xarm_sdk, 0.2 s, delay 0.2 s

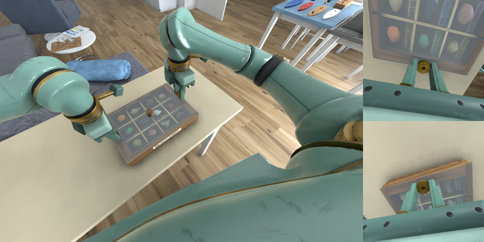R 488 -151 879, 1 0 -100, -98 -19 -1, 24. L 419 111 870, 1 0 -100, -97 -24 -1, 24. Base. Camera 183 -26 1231, 46 -20 -86, -40 -92 0
right.set_servo_cartesian([488.5, -150.6, 878.8, -179.2, -0.2, -79.2])
right.set_gripper_position(184)
left.set_servo_cartesian([419.4, 110.9, 869.8, -179.5, 0.0, -76.1])
left.set_gripper_position(189)
base.move(0.0, 0.0, 0.0)

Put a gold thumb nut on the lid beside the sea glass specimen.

right.set_servo_cartesian([488.2, -150.5, 871.4, -179.3, -0.1, -79.3])
right.set_gripper_position(0)
left.set_servo_cartesian([420.0, 110.8, 868.3, -179.7, 0.1, -76.1])
left.set_gripper_position(3)
base.move(0.0, 0.1, 0.0)
